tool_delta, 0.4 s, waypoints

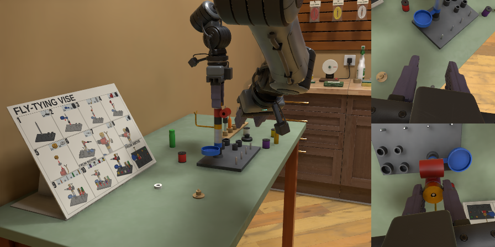R 99 226 1167, 1 100 0, -33 0 -94, 29. L 155 226 912, -17 64 75, 98 0 22, 42. Base. Camera 424, -1 24 97, 100 3 0

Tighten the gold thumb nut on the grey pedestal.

R501500500500500570496 L500500500 B500500500
